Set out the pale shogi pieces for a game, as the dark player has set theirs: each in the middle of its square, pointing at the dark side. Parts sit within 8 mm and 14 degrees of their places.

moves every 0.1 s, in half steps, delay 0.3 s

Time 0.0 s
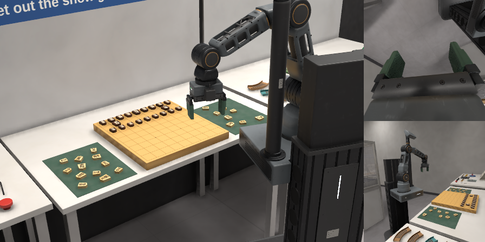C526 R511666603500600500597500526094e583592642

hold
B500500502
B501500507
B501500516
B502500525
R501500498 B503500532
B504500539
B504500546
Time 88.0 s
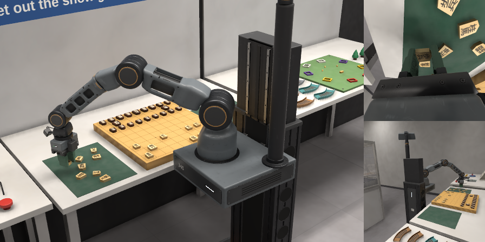C526 R380732645500600500545500589029e450637632

R605492556501462498500
R606500557501462498500
R605500556501462498500
R606500557499460497500
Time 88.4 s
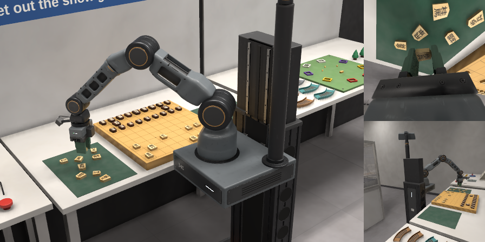C526 R400724656499600500518500598029e462619637

R605500556499462497500
R605502558501462498500
R605502558500462500500
R603500557500462500500
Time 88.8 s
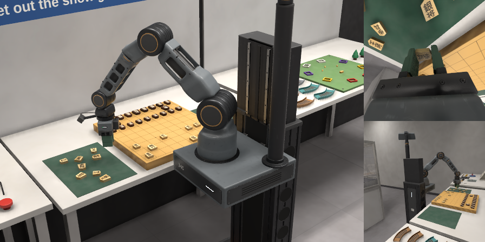C526 R422724668500600500491500600029e473611643

R603500557501462498500
R600504555501460498500
R590508549501462498500
R569514537501468498500
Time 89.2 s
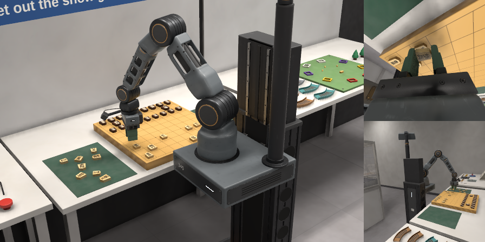C526 R441724678499600500467500594029e481607647

R548516526501476498500
R524512515
R508506505500496500500
hold
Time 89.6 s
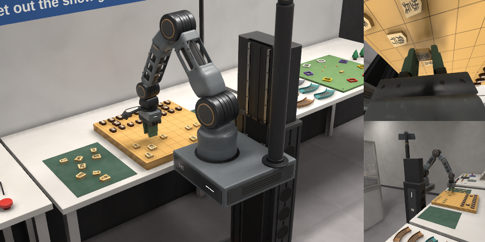C526 R459727688500600500443500582029e490605653

hold
R497512501
R498526503
R498530503500498500500
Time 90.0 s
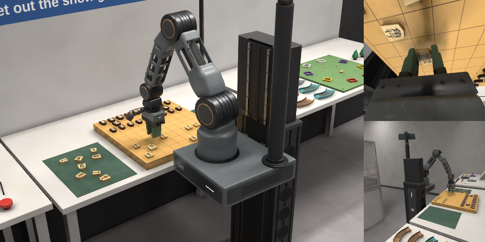C526 R460727688500600500441500581029e490605654

R500524500
R500516500
R500512500500500500510
R500506500500500500509
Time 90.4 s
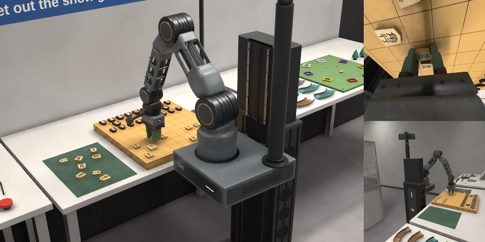C526 R460732689500600500441500581029e488608657

hold
hold
hold
hold
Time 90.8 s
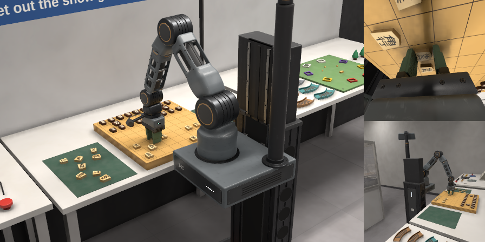C526 R460734689500600500441500581039e487609658

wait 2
R500478500
R498456496500498500500
R483452475500484500500
R463466450500466500510
R440482423500446500500
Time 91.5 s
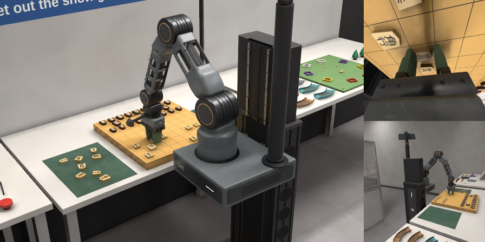C526 R460731689500600500441500580038e489607655

R430492405500432500500
R424498396500424500500
R424500396500424500500
R423500395498422499500
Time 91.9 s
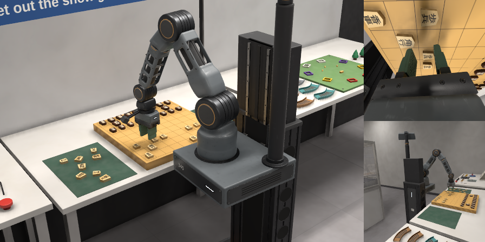C526 R453725679500600500424500565038e487604648

R424500396498424499500
R423504395497424501500
R425508399499424502500
R431524408499424502500
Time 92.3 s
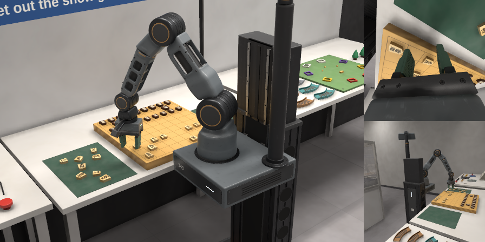C526 R437725658501600501401500516048e480604638

R441540419499426502500
R459550445498436499500
R476546470498452499500
R492528490499474502500
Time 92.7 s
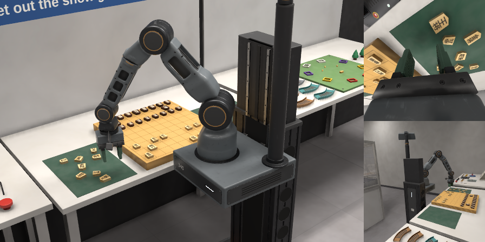C526 R421728635500600501410501456048e468610626

R497512498
R500502500
R500500500500500500500
R500502500
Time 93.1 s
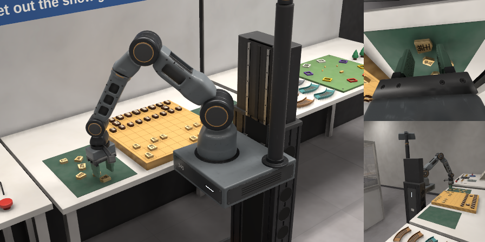C526 R416736629500600500426500432048e463615624

R500514500
R501526503
R501528503
R500524500500500500481
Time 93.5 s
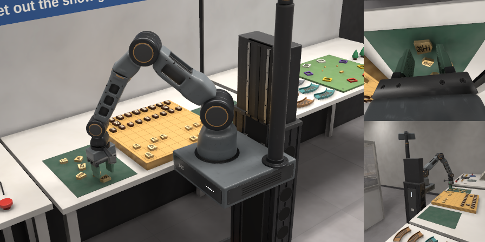C526 R416737629500600500426500432048e463616624

R498516499
R500508500
hold
hold
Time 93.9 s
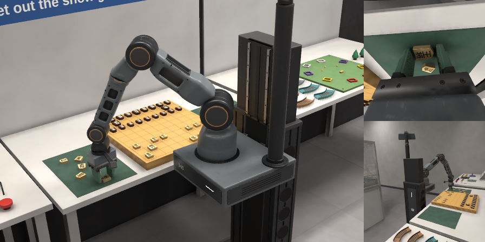C526 R416741629500600500426500432048e460618625

R500500500
hold
hold
R500500500500500500504
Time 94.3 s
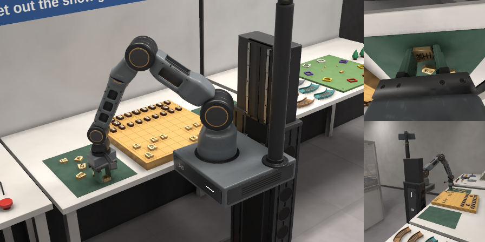C526 R416742629500600500426500432036e460619625

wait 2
R500474500
R502448501500502500500
R510434507500512500500
R525436516500526500500
R551442535500542500500
R577456554498552499500
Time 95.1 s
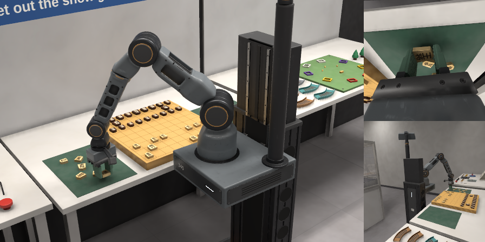C526 R417735629500600500426500433036e463615624

R592476567498558499500
R597494567501558498500
R599500569501558498500
R600500570501558498500
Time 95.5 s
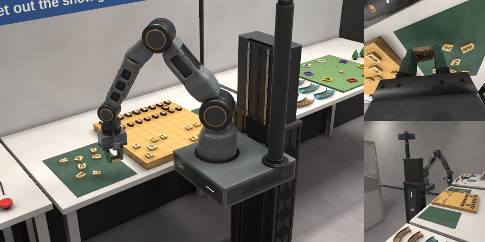C526 R431724640500600499407499464036e477603629

R599500571500558500500
R599502571501558498500
R600502570501558498500
R599502569501556498500
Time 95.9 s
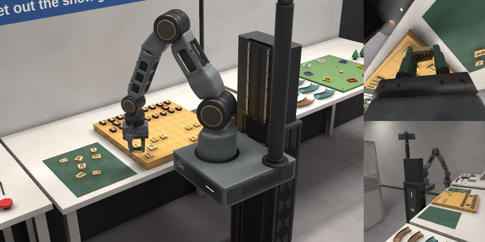C526 R449724652500600500400500500036e485600634

R598500570501556498500
R598502570501558498500
R594504565501558498500
R585508560501556498500
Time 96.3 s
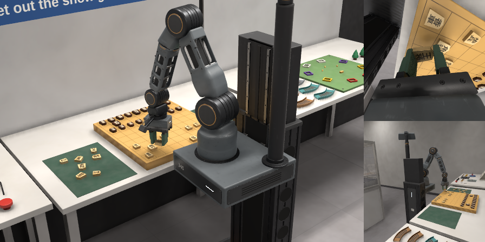C526 R469724666500600499408500540036e495597641

R567514548501548498500
R545518534501536498500
R522512517501518498500
R507504507501506498500
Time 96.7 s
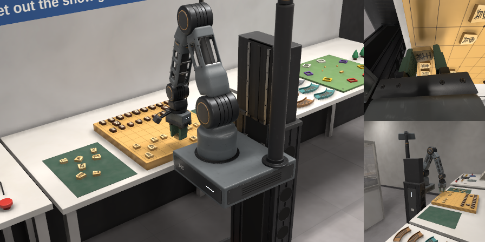C526 R489725680499600499435500576036e505598650

hold
hold
R499514502
R498528503
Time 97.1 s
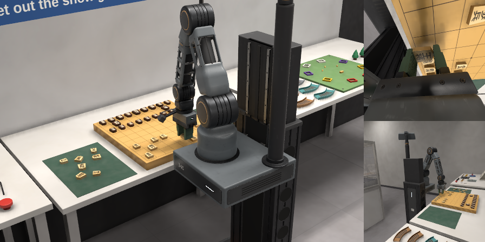C526 R492727682500600500441500581036e506599652

R498530503
R499524502
R501516498
R501512498500500500510
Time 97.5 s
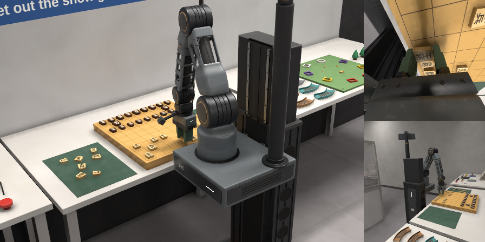C526 R492731683500600500441500581036e504600655

R500504500500500500509
hold
hold
hold
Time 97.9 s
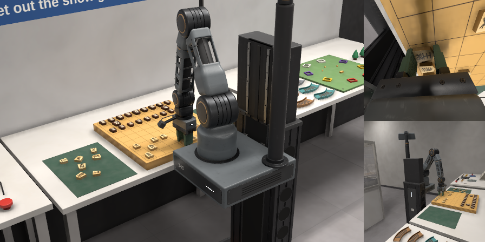C526 R492734683500600500441500581036e503603659

hold
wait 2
R500480500
R497460498500498500500
R475456491500492500500
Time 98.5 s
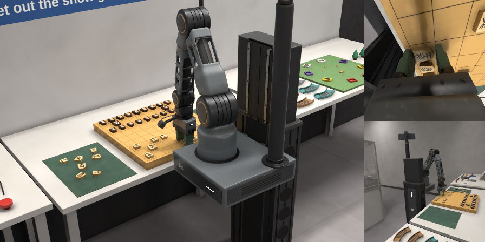C526 R492734683500600500441500581045e503603659

R444466483500484500497
R415482476500474500500
R395492468499466502500
R387498465499462502500
